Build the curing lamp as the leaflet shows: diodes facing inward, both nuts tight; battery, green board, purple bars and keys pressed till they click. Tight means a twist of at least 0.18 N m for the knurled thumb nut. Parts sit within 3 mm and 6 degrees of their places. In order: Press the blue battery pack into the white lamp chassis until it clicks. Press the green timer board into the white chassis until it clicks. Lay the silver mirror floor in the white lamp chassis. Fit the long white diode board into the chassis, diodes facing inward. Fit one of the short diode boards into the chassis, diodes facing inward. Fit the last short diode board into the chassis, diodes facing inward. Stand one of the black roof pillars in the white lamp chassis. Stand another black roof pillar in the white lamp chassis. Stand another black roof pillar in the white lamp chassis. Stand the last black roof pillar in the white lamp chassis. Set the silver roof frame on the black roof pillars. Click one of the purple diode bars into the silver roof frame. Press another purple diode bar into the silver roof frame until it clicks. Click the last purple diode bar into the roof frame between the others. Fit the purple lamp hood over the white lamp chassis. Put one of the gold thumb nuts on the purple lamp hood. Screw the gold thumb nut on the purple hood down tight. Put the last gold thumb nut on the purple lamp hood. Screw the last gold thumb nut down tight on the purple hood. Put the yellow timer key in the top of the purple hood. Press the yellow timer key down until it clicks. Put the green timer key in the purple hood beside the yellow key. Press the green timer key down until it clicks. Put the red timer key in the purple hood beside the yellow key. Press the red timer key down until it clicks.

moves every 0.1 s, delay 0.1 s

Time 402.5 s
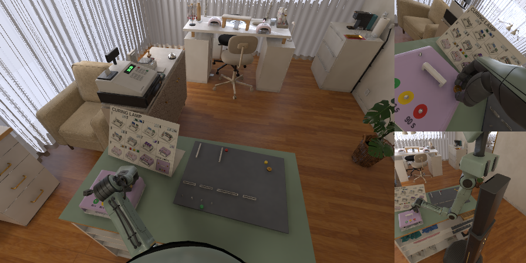C546 R420704360500600504499496600015t516540648i531574650m508573649r486551568e480666264

R498501500500511500500
R498502500499512500500
R497502500499510500500
R497503500500506500500t513516495m500495498
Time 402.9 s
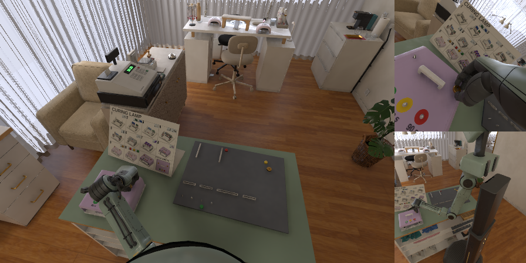C546 R420703360500600503513497599014t516540648i531574649m508571649r486552568e477665266

R498503500t512515496i498492498m500495498
Rt505508498i499495498m500497498r500499501
Rt500501500i499499500m500499499r501499502
Rr501498504
